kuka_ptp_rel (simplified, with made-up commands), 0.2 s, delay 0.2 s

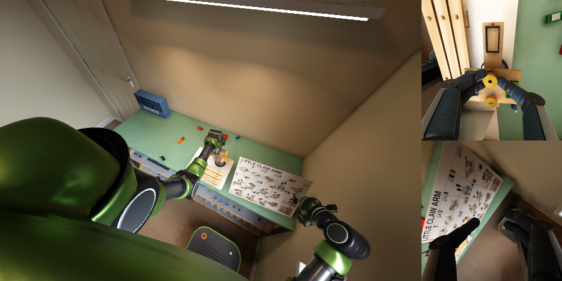R joints 17 -20 142 35 -83 129, 400 -241 1151, 26 -1 -97, -75 -63 -19, 41, tips 0 -30 145, 12 28 147, -12 29 147. L joints 4 20 68 7 -54 168, 630 253 946, -11 0 -99, 99 -10 -11, 17, tips 0 17 145, 12 -17 147, -12 -18 147. Torso joints 826. Base. Camera 99 35 1824, 54 28 -79, 46 -89 0

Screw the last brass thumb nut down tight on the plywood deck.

R: GRIP(41.7)
L: PTP_REL {A1 0.96, A2 0.68, A3 -1.00, A4 8.30, A5 -3.23, A6 -16.56}
L: GRIP(0.2)
L: SET_index({index_x 0.0, index_y 1.8, index_z 0.2})
L: SET_middle({middle_x 0.0, middle_y 1.2, middle_z -0.5})
